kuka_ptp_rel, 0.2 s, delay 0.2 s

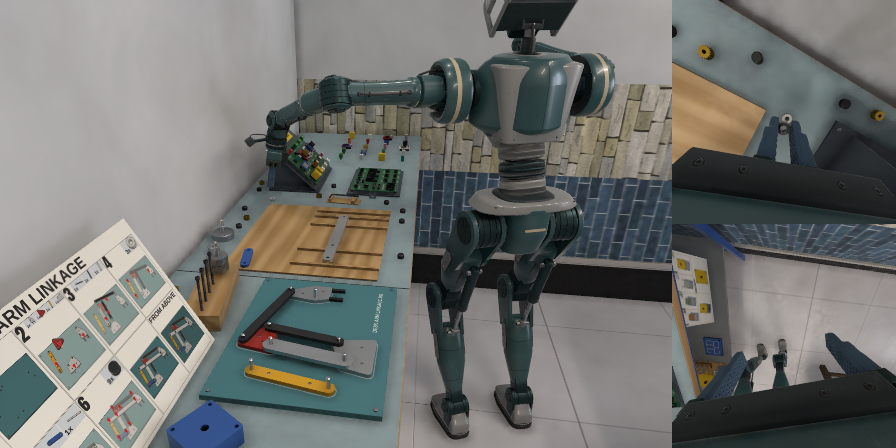R joints 88 43 -75 80 -94 104 -143, 537 -266 240, 0 0 -100, 0 -100 0, 110. L joints 65 98 -91 74 -89 61 -117, 272 717 69, 2 18 -98, 100 -8 1, 16. Torso joints 427. Base. Camera -1337 779 652, 89 -16 -42, -18 -98 -1

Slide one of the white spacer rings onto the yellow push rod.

R: PTP_REL {A1 0.00, A2 0.07, A3 0.02, A4 0.10, A5 0.02, A6 0.00, A7 0.03}
L: PTP_REL {A1 -0.04, A2 0.26, A3 0.11, A4 0.46, A5 -0.11, A6 0.05, A7 0.22}
L: GRIP(9.5)
